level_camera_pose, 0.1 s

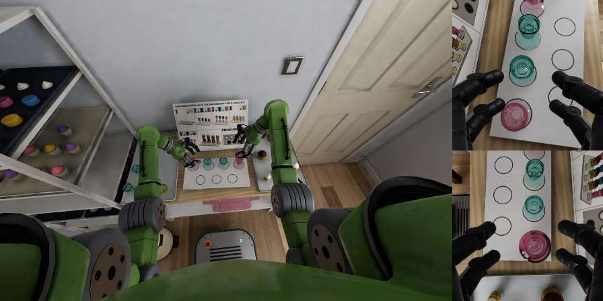R 67 604 410, -45 89 -4, -8 0 100, 67, tips 19 -42 147, 18 41 147, -18 41 147, -18 -41 147. L -159 672 397, 58 81 9, 15 0 -99, 51, tips 19 33 147, 18 -34 147, -18 -34 147, -18 34 146. Base. Camera 815, 0 84 55, 100 0 0
R517651352455589496492500600067t500500500i500500500m500500500r500500500 L460668349558581509515500401051t500500500i500500500m500500500r500500500 B500500500

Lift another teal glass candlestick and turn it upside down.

R516651352452587496492500600066 L452668351555583509515501401051t500500499
